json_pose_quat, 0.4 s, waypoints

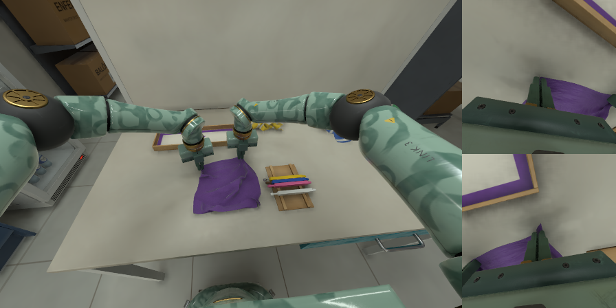R 589 -89 813, 1 0 -100, 1 -100 0, 2. L 549 77 813, 0 0 -100, 26 -96 0, 2. Base. Head -6 49. Camera 168 -8 1309, 66 -6 -75, -10 -100 0
{"right": {"position": [0.589, -0.089, 0.813], "rotation": [0.002, -1.000, -0.003, -0.003], "gripper": 0.002}, "left": {"position": [0.549, 0.077, 0.813], "rotation": [0.002, 0.991, 0.133, 0.000], "gripper": 0.002}, "base": [0.000, 0.000, 0.000], "head": [-0.097, 0.850]}

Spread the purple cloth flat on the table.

{"right": {"position": [0.586, -0.085, 0.820], "rotation": [0.000, -1.000, -0.001, 0.001], "gripper": 0.000}, "left": {"position": [0.548, 0.082, 0.819], "rotation": [0.000, 0.991, 0.134, -0.001], "gripper": 0.000}, "head": [-0.082, 0.849]}
